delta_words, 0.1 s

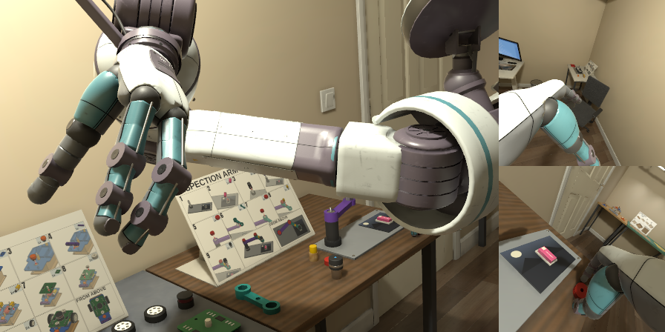R 451 700 1597, 0 100 1, 53 -1 85, 25, tips 22 26 153, 22 90 155, 8 54 93. L -156 137 431, -53 70 -48, -67 0 74, 119, tips 21 14 152, 30 -130 154, 6 -130 154. Base. Camera 720, -3 27 96, 99 10 0

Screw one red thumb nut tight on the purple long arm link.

R down 2 open 4t500498501i500501500m500500499 L left 1 away 1t500500500i500500500m500500500 B500500500
